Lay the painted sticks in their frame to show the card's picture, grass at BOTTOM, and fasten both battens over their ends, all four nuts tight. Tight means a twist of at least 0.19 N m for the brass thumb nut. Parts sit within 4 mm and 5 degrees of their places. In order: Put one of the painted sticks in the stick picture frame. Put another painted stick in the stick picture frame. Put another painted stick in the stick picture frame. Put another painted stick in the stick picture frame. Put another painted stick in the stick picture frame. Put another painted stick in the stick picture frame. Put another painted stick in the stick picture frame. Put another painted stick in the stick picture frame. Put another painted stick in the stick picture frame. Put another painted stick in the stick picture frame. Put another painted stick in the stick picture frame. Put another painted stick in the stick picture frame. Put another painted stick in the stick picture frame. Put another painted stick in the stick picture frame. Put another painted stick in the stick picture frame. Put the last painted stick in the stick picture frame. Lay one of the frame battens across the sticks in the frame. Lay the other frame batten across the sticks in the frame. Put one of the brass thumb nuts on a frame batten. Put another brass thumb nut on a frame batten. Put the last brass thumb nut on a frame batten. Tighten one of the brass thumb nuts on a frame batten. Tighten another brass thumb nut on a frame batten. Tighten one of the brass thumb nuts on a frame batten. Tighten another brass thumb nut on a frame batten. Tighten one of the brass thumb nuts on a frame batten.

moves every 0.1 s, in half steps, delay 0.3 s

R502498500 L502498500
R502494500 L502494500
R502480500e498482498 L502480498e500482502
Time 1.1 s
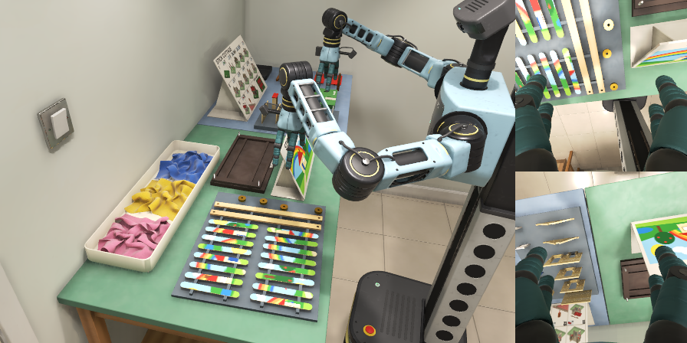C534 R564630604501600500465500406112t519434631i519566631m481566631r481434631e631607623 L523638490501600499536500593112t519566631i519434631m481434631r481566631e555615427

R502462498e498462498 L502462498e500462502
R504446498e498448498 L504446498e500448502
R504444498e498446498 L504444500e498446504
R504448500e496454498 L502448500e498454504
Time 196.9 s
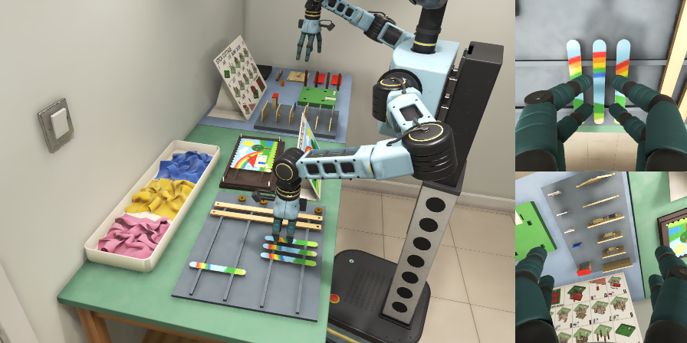C534 R550617646501600500453500412112t519434631i519566631m481566631r481434631e619594656 L520678449500600501520499598019t519517631i519483632m481483631r481517631e585594419

hold
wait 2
L504498501
hold
hold
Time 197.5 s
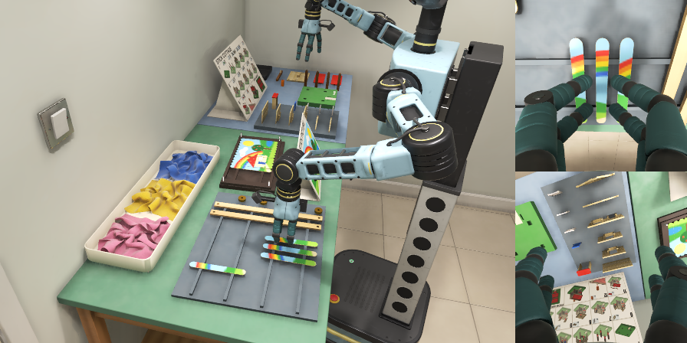C534 R550617646501600500453500412112t519434631i519566631m481566631r481434631e619594656 L520678448501600500520500598019t519517631i519483632m481483631r481517631e585594419

L502498501
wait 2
L508518500
L513538499
L513548499
L508544500e488508499
L504534501
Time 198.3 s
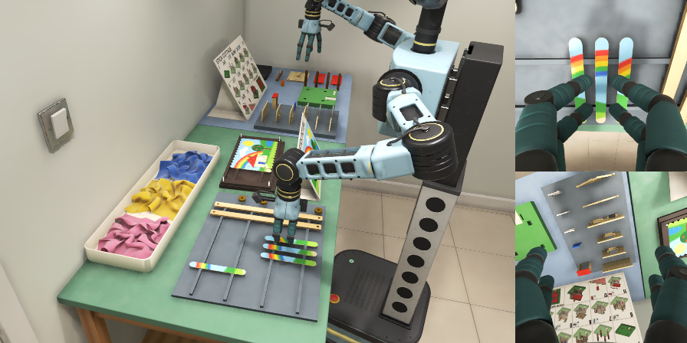C534 R550617646501600500453500412112t519434631i519566631m481566631r481434631e619594656 L520679448501600500520500598019t519517631i519483632m481483631r481517631e585594419

L502524501
L502514501
hold
hold
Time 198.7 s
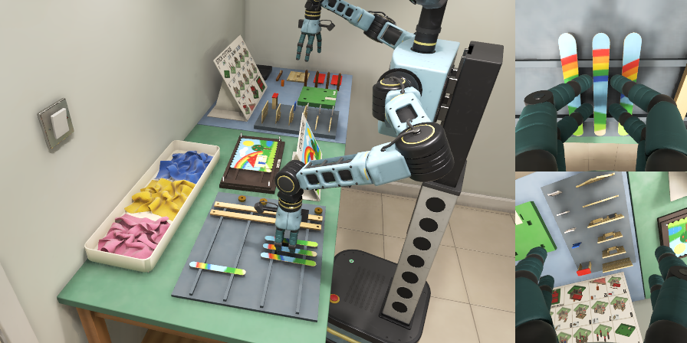C534 R550617646501600500453500412112t519434631i519566631m481566631r481434631e619594656 L521687448501600500520500598018t519517631i519483632m481483631r481517631e582595419

hold
Lt500494500i500506500m500505500r500495500
hold
Li500506500r500495500
Lt500498499i500502499m500501500r500499500
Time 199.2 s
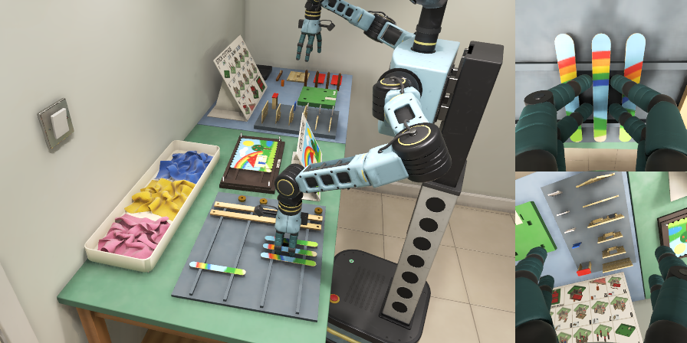C534 R550617646501600500453500412112t519434631i519566631m481566631r481434631e619594656 L521689448501600500520500598018t519517631i519483632m481483631r481517631e581596419

Lt500493497i500511495m500508496r500492496
hold
Li500511496m500509497r500491497
Lt500496499r500494498
L502498501i500508497m500506498r500494498
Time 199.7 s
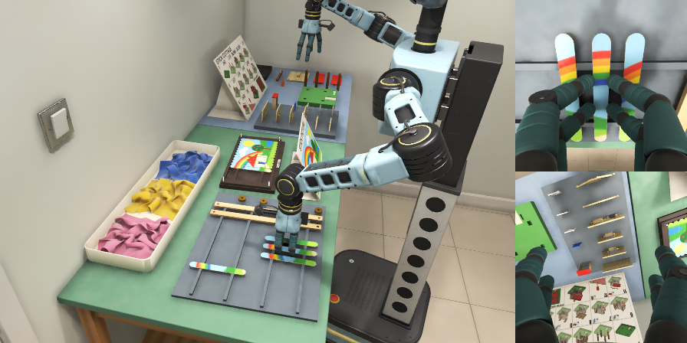C534 R551617646501600500453500412112t519434631i519566631m481566631r481434631e619594656 L521689448501600500520500598010t519513631i519486632m481486631r481514631e581595419

L502492501t500495498i500509496m500507497r500492497
L501484502t500494498i500510496m500508497r500491497
L500476506t500493497i500511495m500509496r500490496
L497468518i500512495m500511496r500489495
L491464533t500492496i500514493m500512494r500487494
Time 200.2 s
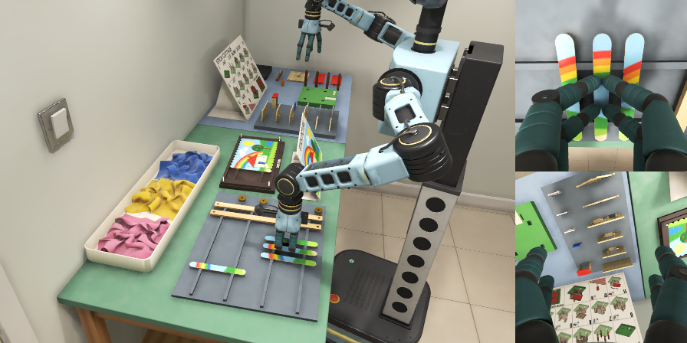C534 R550617646501600500453500412112t519434631i519566631m481566631r481434631e619594656 L521689448501600500520500598001t519509630i519492630m481491629r481509629e582595419

L482464551t500491496i500515493m500513494r500486493
L475468570i500516492m500514493r500485493
L468472589500498500500t500490495i500517491m500515492r500484492e433518509
L463474606i500516492m500514493r500485493
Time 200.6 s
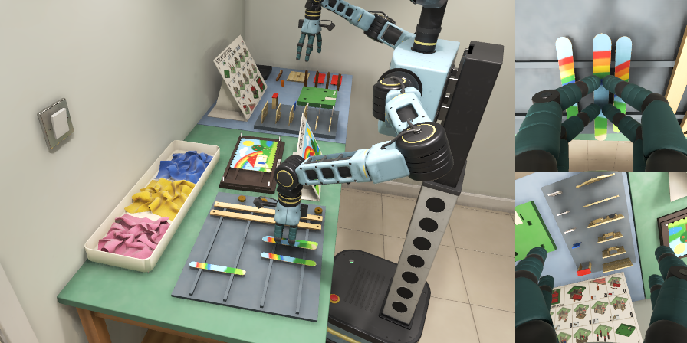C534 R551617646501600500453500412112t519434631i519566631m481566631r481434631e619594656 L521683451501600500520500598001t519509630i519492630m481491630r481509630e582595419

L456480616
L455488620t500491496r500486493
L455498620500498500500
L457502621
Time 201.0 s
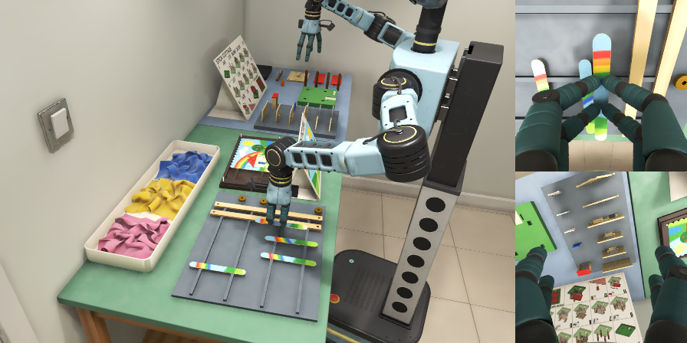C534 R550617646501600500453500412112t519434631i519566631m481566631r481434631e619594656 L515678466501600499519500598001t519509630i519492630m481491630r481509630e571597421

L457502619i500515492m500513493
L459500619501498502500
L459498619
L457498621e416504595
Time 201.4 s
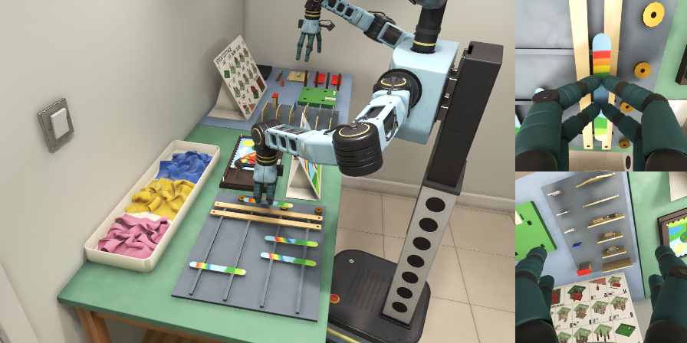C534 R550617646501600500453500412112t519434631i519566631m481566631r481434631e619594656 L506677488502600499518501598001t519509630i519492630m481491630r481509630e550600430

L456498616
L457498611501498502500
L462498600
L470500587
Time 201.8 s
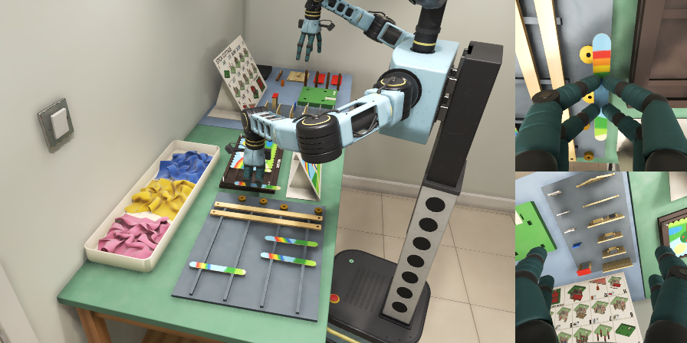C534 R550617646501600500453500412112t519434631i519566631m481566631r481434631e619594656 L497677510502600499518501598001t519509630i519492630m481491630r481509630e533602445

L476502572
L481502555501498502500
L486500538
hold
